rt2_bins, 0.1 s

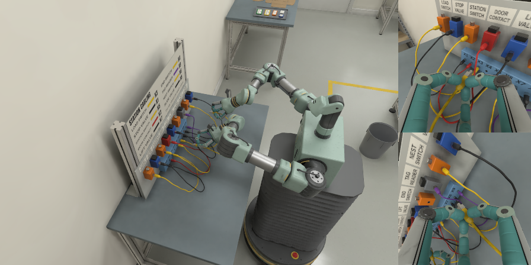R 573 -194 188, 74 2 -67, -67 -2 -74, 10, tips 0 -9 131, 14 6 133, -14 6 133. L 597 49 165, 74 54 -41, 67 -55 50, 10, tips 0 10 132, 14 -6 133, -13 -6 133. Base. Camera 265 911 1299, 23 -62 -75, -95 -31 -3

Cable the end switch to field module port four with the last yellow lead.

0 135 126 131 128 128 128 255 128 128 128 128 128 128 128 128 128 138 126 119 128 128 128 255 128 128 128 128 128 128 128 128 128 128 128 128
